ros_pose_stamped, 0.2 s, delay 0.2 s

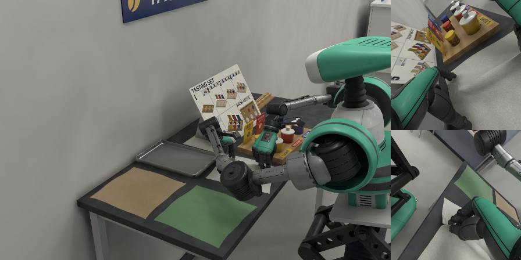R 348 -84 868, 1 -1 -100, 5 100 -1, 0, tips 15 40 125, 24 50 126, 4 48 126, -10 43 56, -22 42 51. L 528 -106 842, 0 0 -100, 2 100 0, 96, tips 15 12 123, 24 -105 125, 6 -106 125, -10 -40 66, -21 -39 59. Base. Camera -104 1252 1676, 45 -79 -42, -88 -48 -3
right_pose: {position: {x: 0.3485, y: -0.0835, z: 0.8675}, orientation: {x: 0.025, y: 1.000, z: -0.003, w: 0.003}}
right_gripper: {position: 0.0000}
right_thumb: {thumb_x: 0.0154, thumb_y: 0.0404, thumb_z: 0.1249}
right_index: {index_x: 0.0245, index_y: 0.0503, index_z: 0.1258}
right_middle: {middle_x: 0.0044, middle_y: 0.0482, middle_z: 0.1256}
right_ring: {ring_x: -0.0102, ring_y: 0.0430, ring_z: 0.0560}
right_little: {little_x: -0.0218, little_y: 0.0417, little_z: 0.0507}
left_pose: {position: {x: 0.5283, y: -0.1064, z: 0.8415}, orientation: {x: -0.009, y: -1.000, z: 0.001, w: 0.000}}
left_gripper: {position: 0.0960}
left_thumb: {thumb_x: 0.0151, thumb_y: 0.0124, thumb_z: 0.1227}
left_index: {index_x: 0.0237, index_y: -0.1046, index_z: 0.1247}
left_middle: {middle_x: 0.0062, middle_y: -0.1063, middle_z: 0.1251}
left_ring: {ring_x: -0.0095, ring_y: -0.0400, ring_z: 0.0656}
left_little: {little_x: -0.0215, little_y: -0.0389, little_z: 0.0594}
base: {forward: 0.0000, left: 0.0000, turn_left: 0.000}

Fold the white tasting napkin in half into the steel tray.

right_gripper: {position: 0.0002}
right_thumb: {thumb_x: 0.0173, thumb_y: 0.0649, thumb_z: 0.1144}
right_index: {index_x: 0.0205, index_y: 0.0385, index_z: 0.1212}
right_middle: {middle_x: 0.0050, middle_y: 0.0375, middle_z: 0.1195}
right_ring: {ring_x: -0.0104, ring_y: 0.0433, ring_z: 0.0559}
right_little: {little_x: -0.0212, little_y: 0.0412, little_z: 0.0510}
left_pose: {position: {x: 0.5273, y: -0.1044, z: 0.8386}, orientation: {x: -0.009, y: -1.000, z: 0.000, w: 0.000}}
left_thumb: {thumb_x: 0.0151, thumb_y: 0.0127, thumb_z: 0.1234}
left_index: {index_x: 0.0237, index_y: -0.1063, index_z: 0.1245}
left_middle: {middle_x: 0.0061, middle_y: -0.1065, middle_z: 0.1251}
left_little: {little_x: -0.0213, little_y: -0.0390, little_z: 0.0592}
